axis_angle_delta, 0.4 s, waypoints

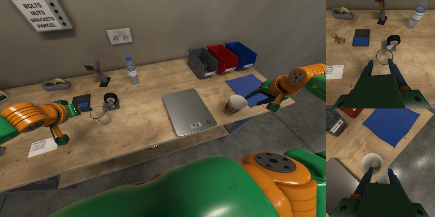R 310 -525 172, 30 -26 -92, -80 -59 -10, 44. L 467 236 179, 61 0 -79, 7 -100 6, 44. Camera 122 -23 573, 54 -16 -82, -29 -96 0

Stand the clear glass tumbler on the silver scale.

right position: 0.3 -0.7 -2.2; rotation: -0.26 -0.43 -0.87 5.3
left position: 2.5 1.7 -4.9; rotation: 0.01 -0.98 0.18 8.7
